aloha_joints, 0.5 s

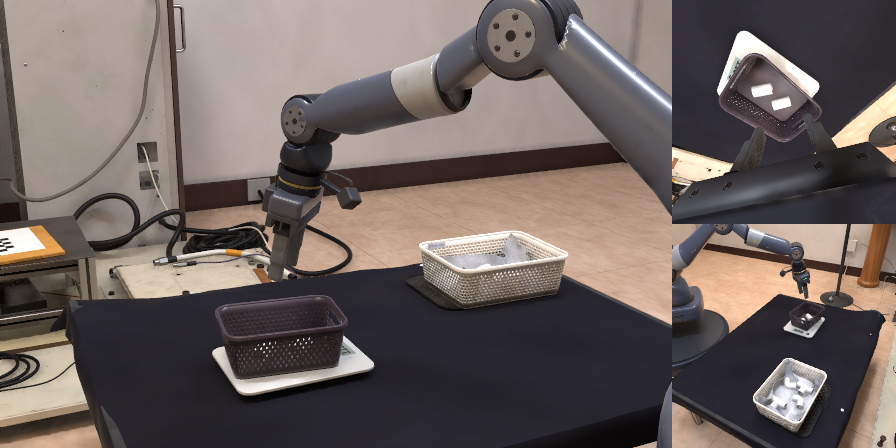R joints 17 61 45 4 61 157, 702 -179 184, 22 -1 -98, -8 100 -2, 57. Torso joints 69. Camera 225 860 577, 34 -90 -28, -94 -35 0
[0.292, 1.068, 0.793, 0.068, 1.066, 2.739, 0.51, 0.069]

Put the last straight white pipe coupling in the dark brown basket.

done
